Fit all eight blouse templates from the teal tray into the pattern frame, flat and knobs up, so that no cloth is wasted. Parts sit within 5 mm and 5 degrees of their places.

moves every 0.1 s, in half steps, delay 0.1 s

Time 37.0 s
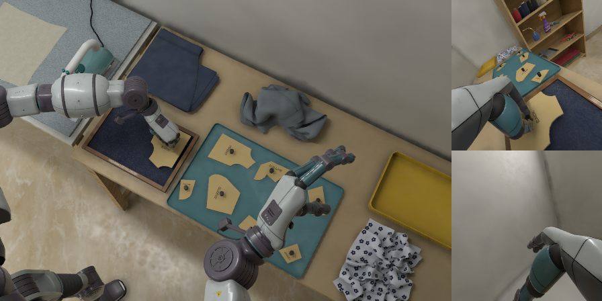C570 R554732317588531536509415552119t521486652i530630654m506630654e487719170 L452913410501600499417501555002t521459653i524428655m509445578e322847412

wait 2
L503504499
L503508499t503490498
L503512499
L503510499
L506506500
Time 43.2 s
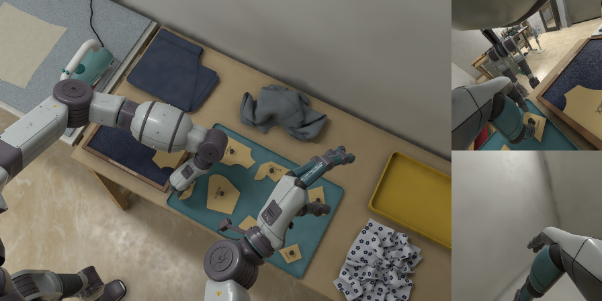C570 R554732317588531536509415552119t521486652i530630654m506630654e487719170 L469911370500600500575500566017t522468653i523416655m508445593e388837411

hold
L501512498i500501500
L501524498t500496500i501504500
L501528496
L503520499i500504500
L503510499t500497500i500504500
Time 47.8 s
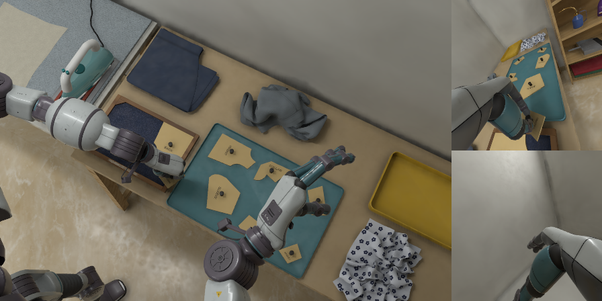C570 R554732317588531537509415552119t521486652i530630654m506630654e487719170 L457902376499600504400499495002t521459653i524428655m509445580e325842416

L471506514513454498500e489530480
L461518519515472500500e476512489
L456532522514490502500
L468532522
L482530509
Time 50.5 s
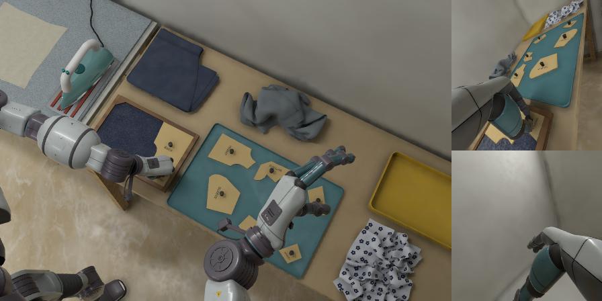C570 R554732317588531536509415552119t521486652i530630654m506630654e487719170 L448914381499600510406502466001t521458653i524428655m509445580e317846411

L500506506484500499500
L500506506485500500500
L500502506488500498500
L501502504
L499504502
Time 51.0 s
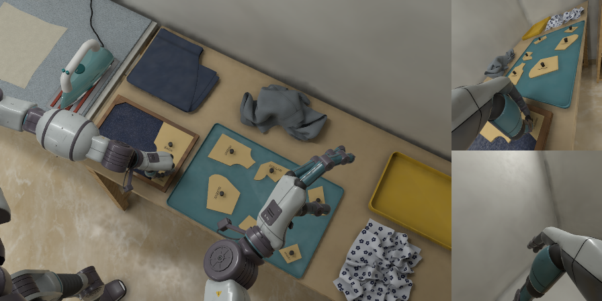C570 R554732317588531536509415552119t521486652i530630654m506630654e487719170 L448915381499600498406499466002t521459653i524428654m509445580e316843413

hold
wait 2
L501500503
L501498504
L501498504
L501498503
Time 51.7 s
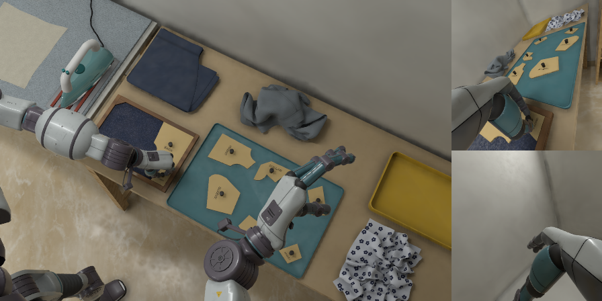C570 R554732317588531536509415552119t521486652i530630654m506630654e487719170 L448915382500600498406499466002t521459653i524428654m509445579e315843413

L502500501
L502502501
hold
L500504500t502491498i501507498m500500499
hold
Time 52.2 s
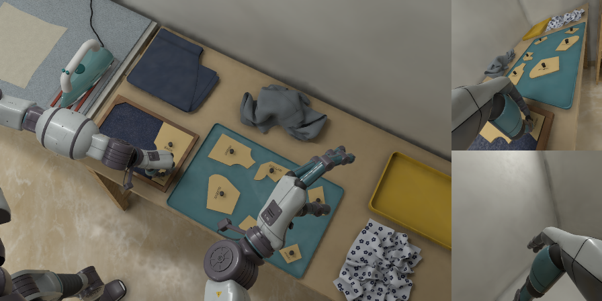C570 R554732317588531536509415552119t521486652i530630654m506630654e487719170 L448915382500600498406499466002t521459653i524428655m509445579e316843413

L498504499
hold
L499504497
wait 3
L499500497
L499498497
L499496497
L501498498
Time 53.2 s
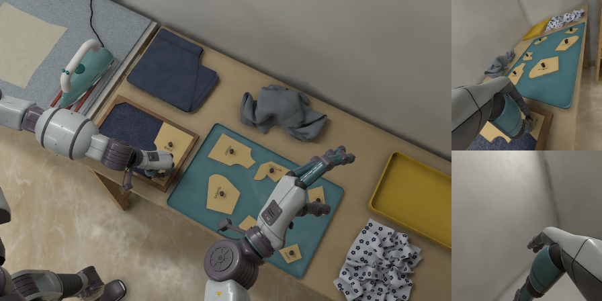C570 R554732317588531536509415552119t521486652i530630654m506630654e487719170 L448915382500600498406499466001t522458653i524428655m509445579e315843413

L501500498
L501502498
L501504498
L500506500
L500506500
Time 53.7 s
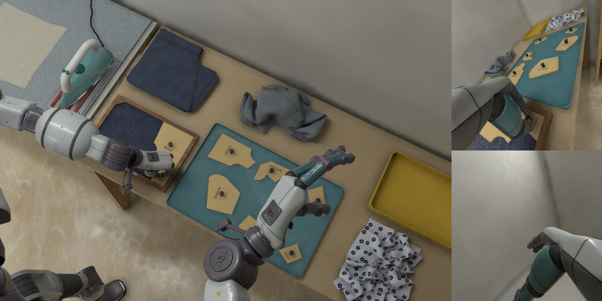C570 R554732317588531536509415552119t521486652i530630654m506630654e487719170 L448915381500600498406499466002t521459653i524428655m509445579e316843412

L499506502
hold
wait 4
R498494499 L500500500
hold
hold
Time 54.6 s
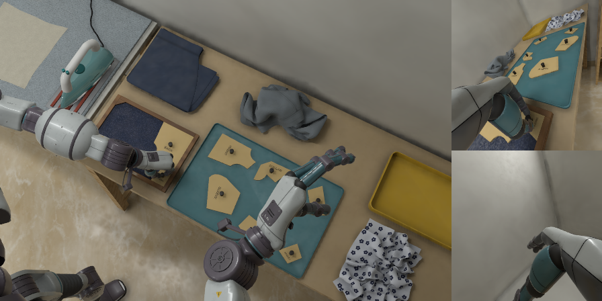C570 R554731317588531536509415552119t521486652i530630654m506630654e487719170 L448915381500600498406499466002t521459653i524428655m509445579e315843412

hold
R498496499 L500500500
hold
hold
hold
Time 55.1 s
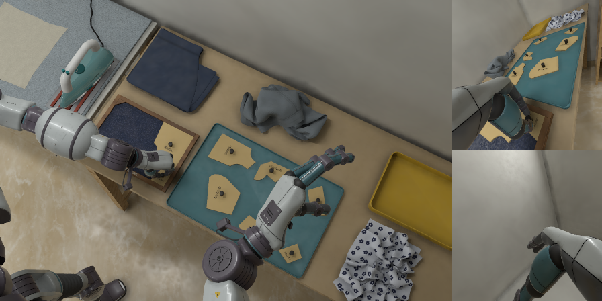C570 R554730316588531536509415552119t521486652i530630654m506630654e487719169 L448915381500600498406499466002t522459653i524428655m509445579e315843412

Lt501494498i501505498
L500502500t500498500i500501500
L499504502t500501500i500499500
hold
Lt500501500i500499500
Lt500501500i500499500
Lt500503500i499497500
Lt500508500i498491500m500500502
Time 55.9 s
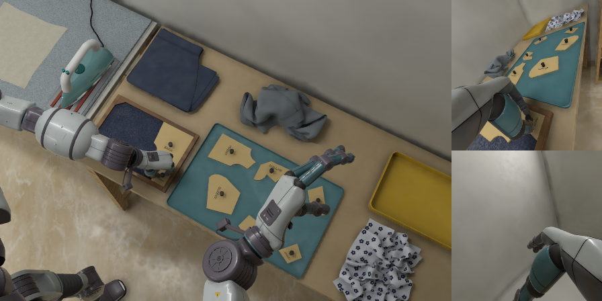C570 R554731316588531536509415552119t521486652i530630654m506630654e487719169 L448916382499600498406499466005t521461653i524426655m509445579e315843412

Lt500508500i499491500m500501509
Lt500504500m500500507
Lm500500504
Lm500502505
Lm500502505
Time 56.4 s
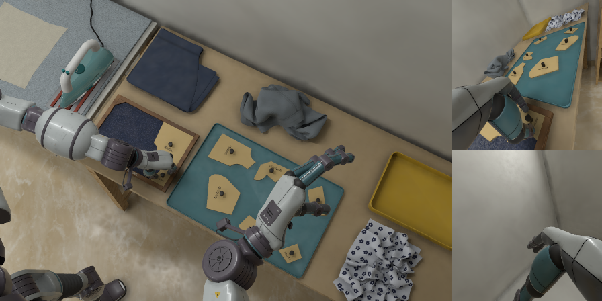C570 R554731316588531536509415552119t521486652i530630654m506630654e487719169 L448916382500600498406499466016t521468653i523416655m509445586e315843412

hold
Lm499499502
L500498500m499499502
L500494500
L500482500m500499502
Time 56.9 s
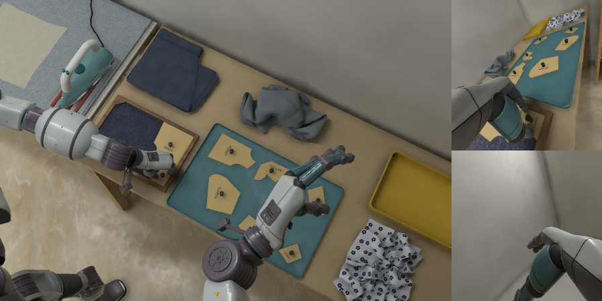C570 R554731316588531536509415552119t521486652i530630654m506630654e487719169 L448915382500600498406499466016t521468653i523416655m508446592e315843412

L505466497500502500500
L528448484500506500500
L554442467500514500500
L588456446500530500500
L609476431500544500500
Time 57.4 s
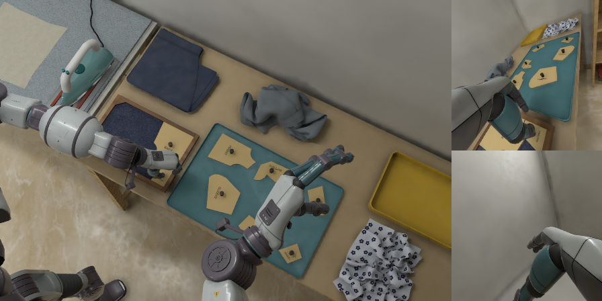C570 R553730316588531536509415552119t521486652i530630654m506630654e487719169 L458904376500600498403499477016t521468653i523416655m508446593e325845414

L621492426500550500500e630530494
L623498427501552498500
L624500425501552498500
L624500423501552498500
L624498423499552497500
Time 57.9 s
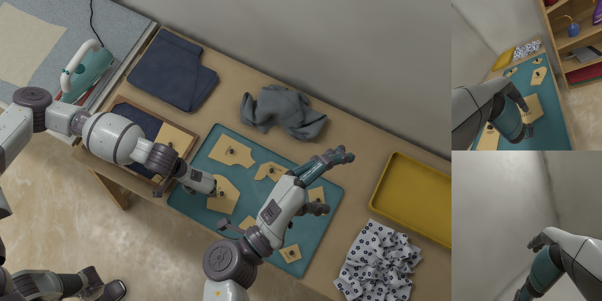C570 R554730317588531536509415552119t521486652i530630654m506630654e487719169 L489903357499600500402499522016t521468653i523416655m508446593e360851410

L624500425499552497500
L621500426501550498500
L622500425499550497500
L622498425499552497500
L622498425499552497500
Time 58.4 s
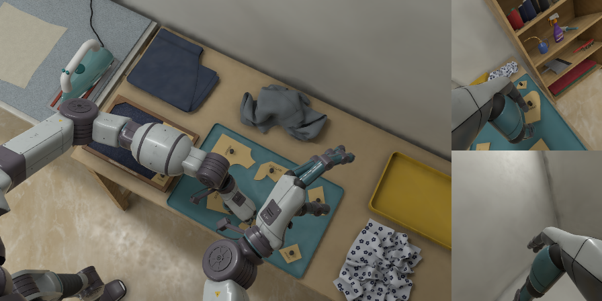C570 R554731317588531536509415552119t521486652i530630654m506630654e487719170 L521903338500600500423500563016t521468653i523416655m508446593e398848397

L624494425501550498500
R501500498 L620496428500550500500
L608502435501546498500
L595508443501540498500
L577520453501528498500e598454386
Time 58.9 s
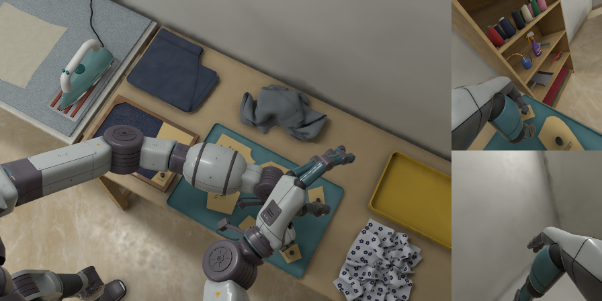C570 R554731316588531536509415552119t521486652i530630654m506630654e487719169 L550903320499600499456501590016t521468653i523416655m508446593e433839369

L567528458501516498500e583448394
L546536474503506499500e558458422
L521536486503502499500e531476455
L506526500e510490488
R499498504501500498500 L503510505e502498501
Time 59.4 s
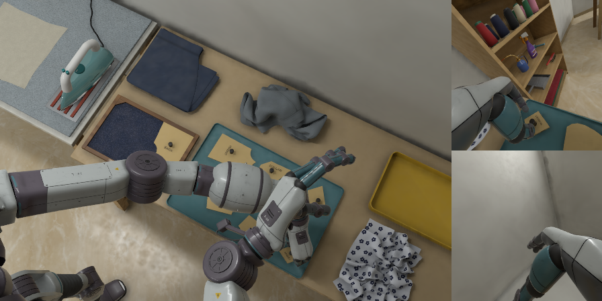C570 R554731316588531536509415552119t521486652i530630654m506630654e487719169 L560911313500600499463501593016t521468653i523416655m508446593e447830351

Le499500504
hold
hold
hold
hold
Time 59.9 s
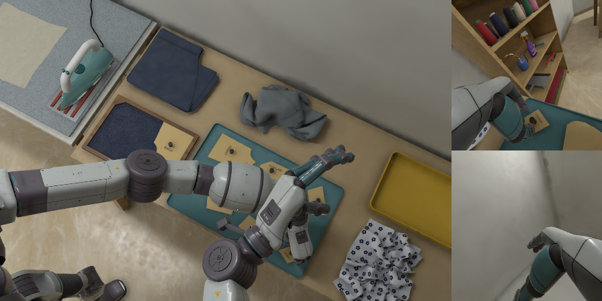C570 R554730316588531536508415551119t521486652i530630654m506630654e487719170 L560911314500600499463501593016t521468653i523416655m508446593e447830351

L500502500
L500502500
L500502500
hold
hold
L499514497t500498500i500502500
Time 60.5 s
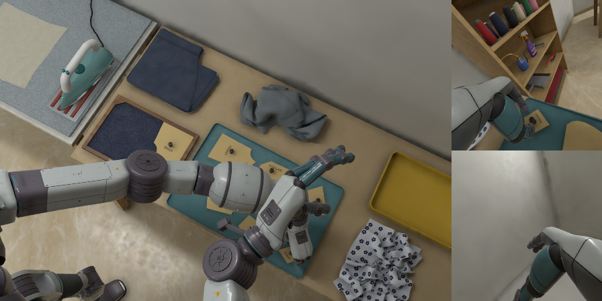C570 R554731316588531536508415551119t521486652i530630654m506630654e487719169 L560911314500600499463501593016t521468653i523416655m508446593e447830351

L497526497t500495500i500505500e503498490
L495530494i500505500e505496491
L500518500t500496500i500506500e504494493
L498512499t500496500i501506500
L498506499t500496500i501506500
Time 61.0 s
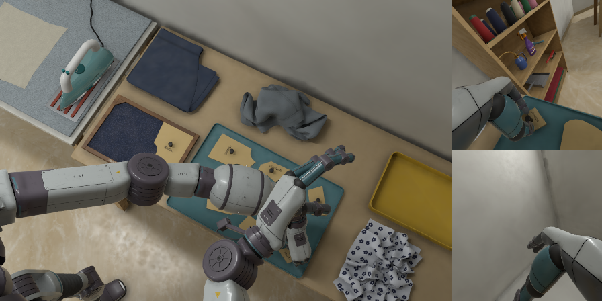C570 R554731316588531536508415551119t521486652i530630654m506630654e487719170 L559917313500600499463501593007t521462653i523423655m508446593e448830349

Lt500496500i501506500
Lt500496500i501506500
Lt500498499i500502499
Lt501495498i501505498m500500498
Lt501491497i501508497m500501496
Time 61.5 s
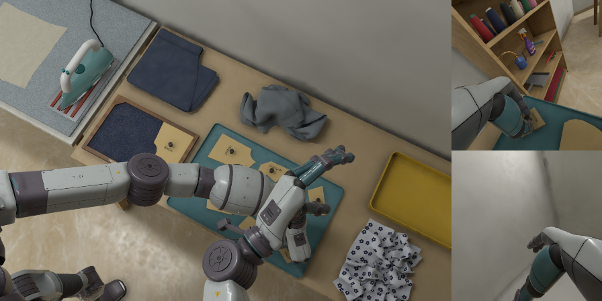C570 R554731316588531536508415551119t521486652i530630654m506630654e487719170 L559917313500600499463501593002t521460653i524427655m508446593e448830349

Li501509497
Lm500500496
Lt501491498m500500496
Lm500500496
L500498500m500500496
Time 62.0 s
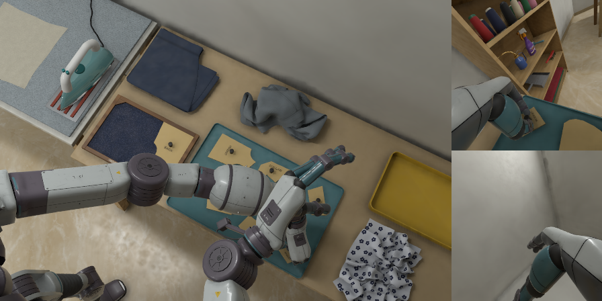C570 R554730317588531536508415551119t521486652i530630654m506630654e487719170 L559917313500600499463501593001t522459653i524428655m508446586e448830349

L500484500
L496464501m500500496e494484540
L480442511500498500500
L457432524500496500500m500500496
L423450547500492500500e419520634
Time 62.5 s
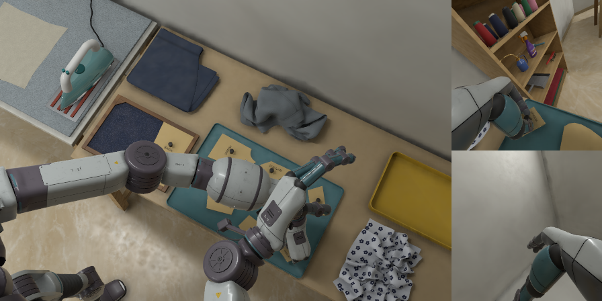C570 R554731316588530536508415551119t521486652i530630654m506630654e487719169 L556907315500600500462500592001t522459653i524428655m509446581e443827364

L398472565498488499500m500499498e394538639
R497500501 L380492576497484501500
L376496577497482501500
L376500575497482501500
L377504573497484501500e375504600
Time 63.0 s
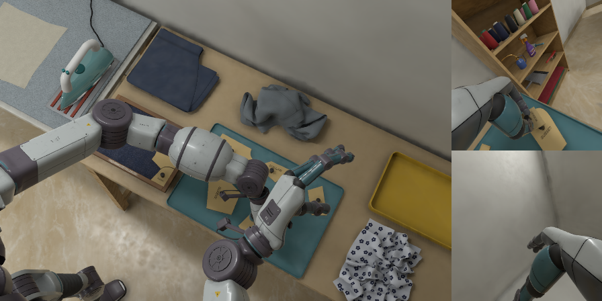C570 R554730317588530537508415551119t521486652i530630654m506630654e487719169 L527903333501600501449500586001t522459653i524428655m509445579e413833397

L379504574499484504500e376496589
L380502576499484504500e375490581
L378504577497482503500e369490573
L375502579497482501500e362484566
L373500574499484502500e361478558
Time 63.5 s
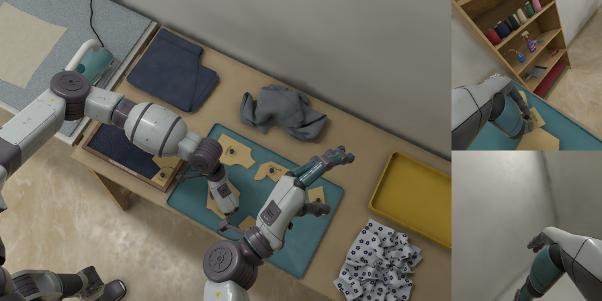C570 R554731316588530537508415551119t521486652i530630654m506630654e487719169 L496903352501600500437501577001t522459653i524428655m509445579e379831418

L374498570499484502500e364472548
L378498569499484502500e365466538
L380502572499484502500e365462531
L379502574501484503500
L376504575501484504500
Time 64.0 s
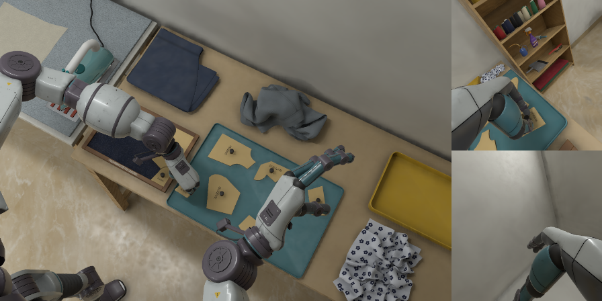C570 R554731316588531537508415551119t521486652i530630654m506630654e487719169 L464903370500600501426500567001t522459653i524428655m509445579e344822427

L381502572501486503500
L387506568499488502500
L401520555499492504500
L425530546501496504500
L456534528501500503500
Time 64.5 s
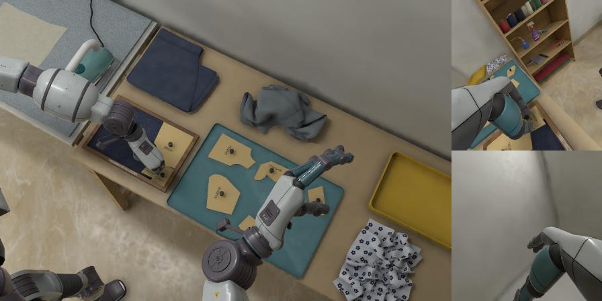C570 R553730316588530537508415551119t521486652i530630654m506630654e487719169 L437906386499600501420498560001t522459653i524428655m509445579e317811427

L481532515
L494522505
hold
L500500500
hold
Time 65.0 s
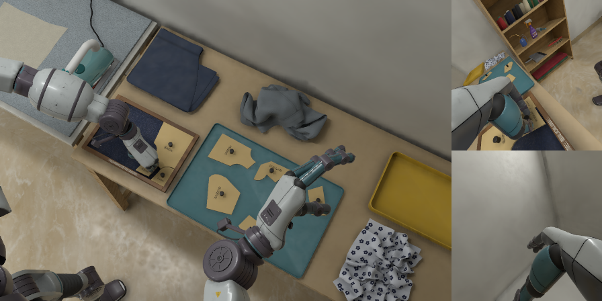C570 R554730316588531536508415551119t521486652i530630654m506630654e487719169 L434911387498600501421498561001t522459653i524428655m509445579e316811427

hold
hold
hold
L502498501
hold
L500498500
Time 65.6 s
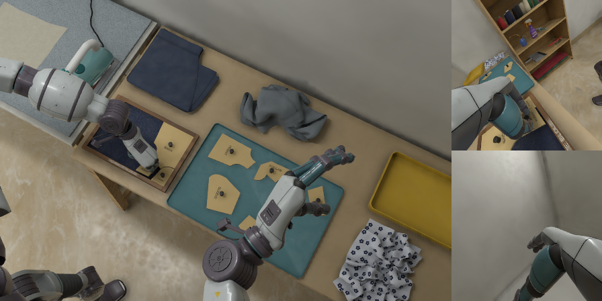C570 R554731316588531536508415551119t521486652i530630654m506630654e487719169 L435911387498600501421498561001t522459653i524428655m509445579e316811427

hold
hold
L500510500501504503500
L500520500503506503500e516504503
L501516498
L500506500500502500500
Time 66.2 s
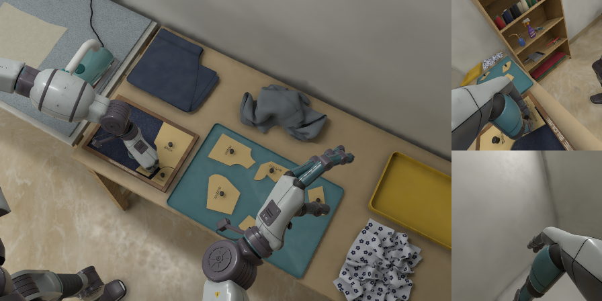C570 R554731316588531536508415551119t521486652i530630654m506630654e487719169 L434913388497600503422496563001t522459653i524428655m509445579e318812427

hold
hold
hold
hold
hold
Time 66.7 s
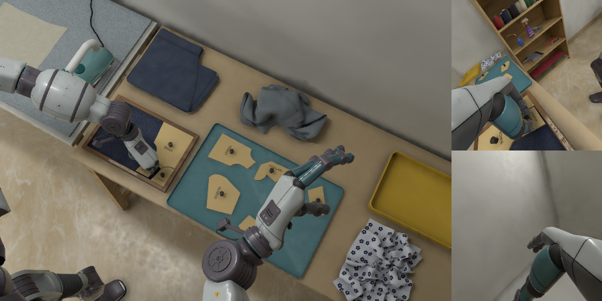C570 R554731316588531536508415551119t521486652i530630654m506630654e487719169 L434913387497600502423496563001t522459653i524428655m509445579e318812427

L503504499502500501500
L503508499
L501510498
L500510500
L503506497
L508504494
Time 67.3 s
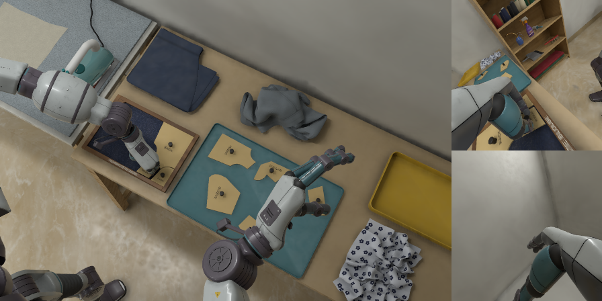C570 R554731316588531536508415551119t521486652i530630654m506630654e487719169 L435915387497600503423495563001t522459653i524428655m509445579e319813427

L509502492
L508500494
hold
L503500499
hold
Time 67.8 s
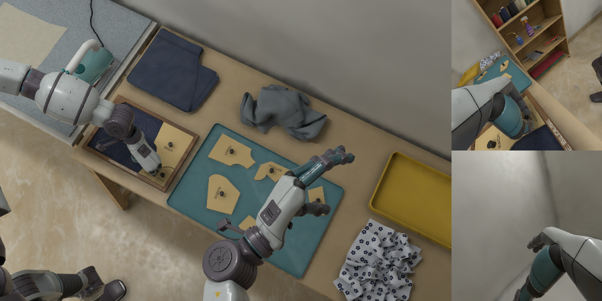C570 R554731316588531536508415551119t521486652i530630654m506630654e487719169 L436916386497600503423495563001t522459653i524428655m509445579e320814427

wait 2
Lt501493498i501506498
Lt500498499i500502499
L498500499t500501500i500499500
hold
Li500499500
Lt500501500i500499500
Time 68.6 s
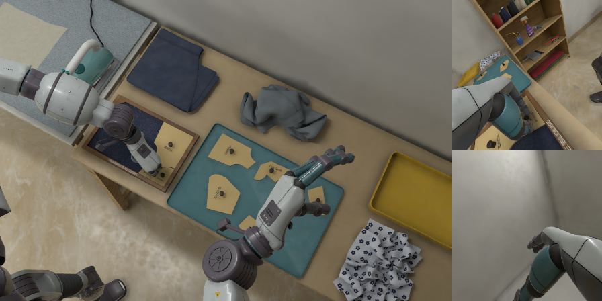C570 R554731316588531536508415551119t521486652i530630654m506630654e487719169 L436916386497600503423495563004t521461653i524427655m509445579e320814427

Lt500503500i499497500
Lt500507500i499492500m500500502
Lt500507500i499491500m500500505
Lt500504500i499493500m500503507
Lm500501508
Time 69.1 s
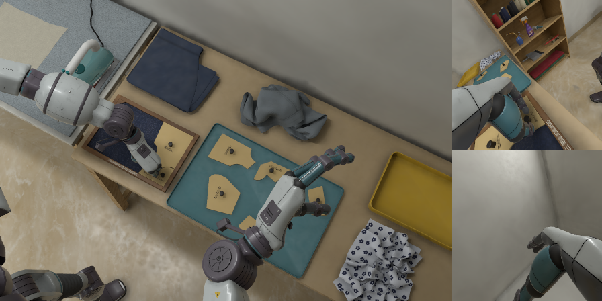C570 R554731316588531536508415551119t521486652i530630654m506630654e487719169 L436916386497600503423495563015t521467653i523419655m509445582e320814427

Lm500499505
Lm500499505
hold
Lm500500503
Lm500500502
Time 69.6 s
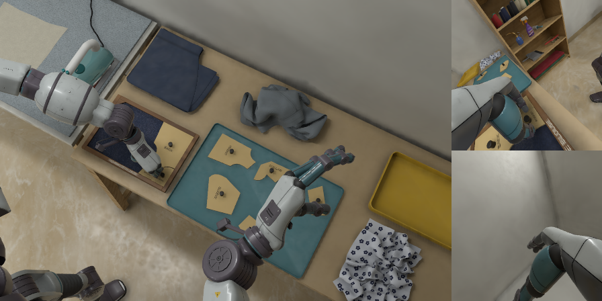C570 R554731316588531536508415551119t521486652i530630654m506630654e487719169 L436916386497600503423495563016t521468653i523416655m509446591e320814427

L500496500
L499482502
L504468499
L523452488500504500500
L546444472498512499500
L579452453497528501500
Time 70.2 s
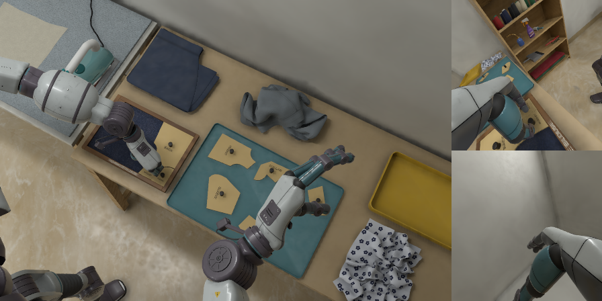C570 R553730316588530536508415551119t521486652i530630654m506630654e487719169 L439908384497600503424496565016t521468653i523416655m509446592e322813428

L603472438497542501500
L617490427497552501500e653552493
L618498430497554501500e660546482
L617498432496554499500e662542470
L613500432496554499500e661538460
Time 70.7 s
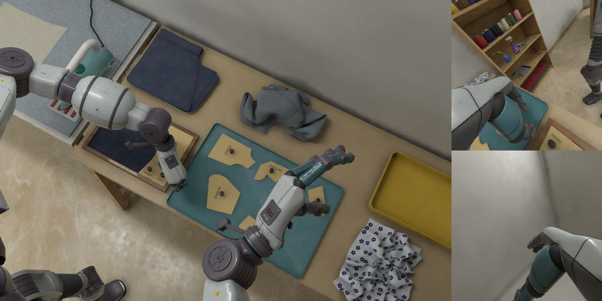C570 R554731317588531536509415551119t521486652i530630654m506630654e487719170 L466903369498600502455497589016t521468653i523416655m509446592e359824425

L613500432499554497500e663532448
L615500431499554497500e664524436
L618500430499554497500e666514424
L617504427500554500500e666506411
L614504428502552501500e663498398
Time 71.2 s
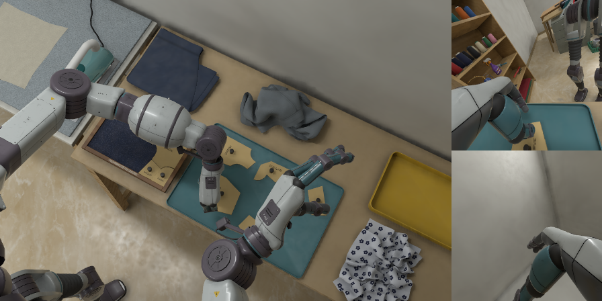C570 R554731317588531536509415551119t521486652i530630654m506630654e487719170 L495903351500600499503501600016t521468653i523416655m509446592e401830408

L614500430503550499500e658478388
L606504434503546499500e646472380
L598510440503542499500e630474371
L581526448503530499500e604488373
L565534457504518499500e577494388
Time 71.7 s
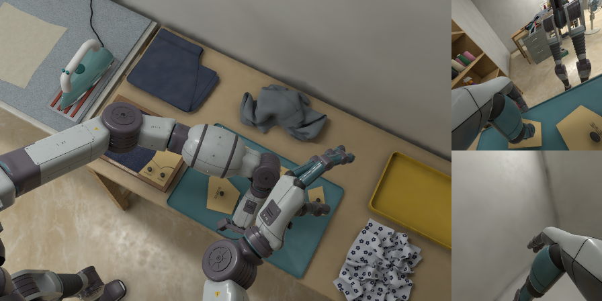C570 R554731316588531536509415551119t521486652i530630654m506630654e487719170 L522905334499600498543502590016t521468653i523416655m509446592e436826376

L543534476
L518532489
L504522501
hold
L499504504501500498500
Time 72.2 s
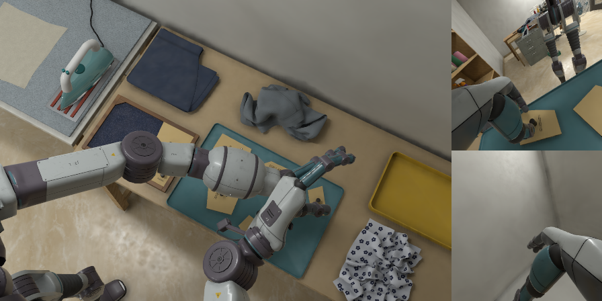C570 R554730316588530536508415551119t521486652i530630654m506630654e487719169 L530912329499600500547501588016t521468653i523416655m509446592e443827364

hold
hold
hold
hold
hold
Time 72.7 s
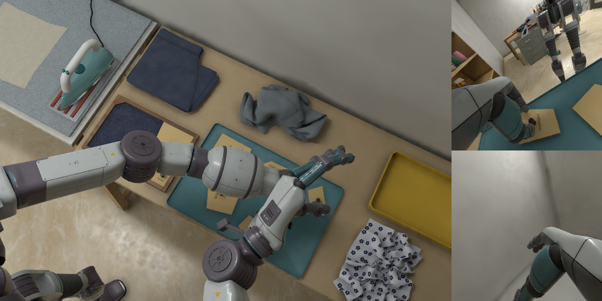C570 R554731316588531536508415551119t521486652i530630654m506630654e487719169 L530912329500600500548500588016t521468653i523416655m509446592e443827365

L499512502t500498500i500502500
L501522503t500495500i500505500
L502526501
L501518503t500496500i501505500
L499510502t500496500i501505500
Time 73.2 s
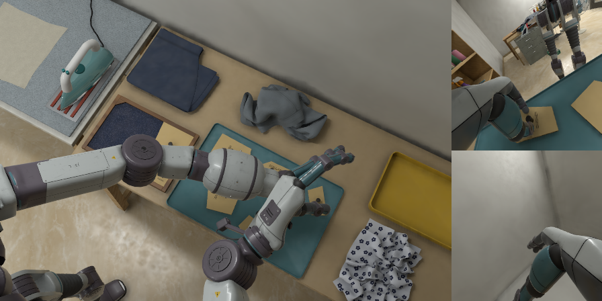C570 R554731316588531536508415551119t521486652i530630654m506630654e487719169 L530916330500600500548500588008t521463653i523421655m509446592e443828362

Lt500496500i501505500
Lt500496500i500505500
L500500500t500496500i500505500
Lt500499500i500501500
Lt501496498i501504498m500500499
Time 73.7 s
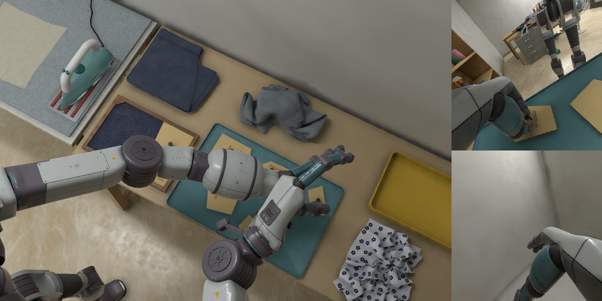C570 R554730316588530536508415551119t521486652i530630654m506630654e487719169 L530917330500600500548500588002t521459654i524426656m509446592e443829362

Lt501492497i502507497m500500496
Lt501491497i502509497
Li501508498m500500496
Lm500500496
Lm500500496
